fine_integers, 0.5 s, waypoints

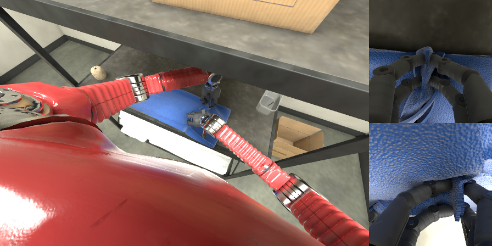R 426 120 886, 47 45 -76, -62 78 8, 0, tips 19 21 133, 18 33 146, -18 33 147, -18 25 128. L 544 77 895, 11 -10 -99, -1 -99 10, 1, tips 18 5 146, 18 -13 145, -18 -16 145, -18 3 146. Head 25 63. Camera 70 28 1515, 41 19 -89, 42 -91 0
42648,12024,88617,-7793,23433,3952,0,1931,2079,13287,1842,3320,14629,-1842,3257,14722,-1842,2517,12835,54410,7655,89536,30346,10,1725,136,1823,453,14591,1842,-1283,14509,-1842,-1619,14513,-1842,309,14550,4285,10998

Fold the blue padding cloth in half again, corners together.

42564,6226,88376,-7263,23574,3027,0,1837,2461,13081,1842,-279,13259,-1842,-314,13262,-1842,3389,12328,54487,2782,89298,30148,-16,1888,0,1838,-2475,12548,1842,2784,11831,-1842,2437,11887,-1842,-3537,11409,4295,11000
